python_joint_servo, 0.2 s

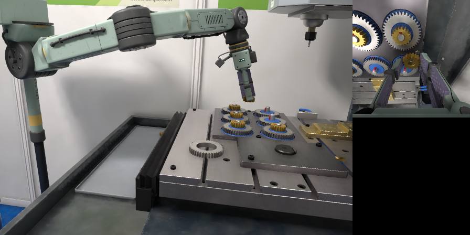R joints 19 105 -89 71 -90 85 -126, 884 183 927, 30 0 -95, 2 100 1, 38. Torso joints 605. Base. Camera 774 -747 1111, -14 95 -29, 99 16 4
arm.servo_j([0.333, 1.832, -1.555, 1.237, -1.570, 1.484, -2.203])
arm.gripper.move(0.038)
torso.move(0.605)
base.move(0.000, 0.000, 0.000)

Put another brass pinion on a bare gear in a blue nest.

arm.servo_j([0.264, 1.811, -1.571, 1.021, -1.578, 1.465, -2.375])
arm.gripper.move(0.026)
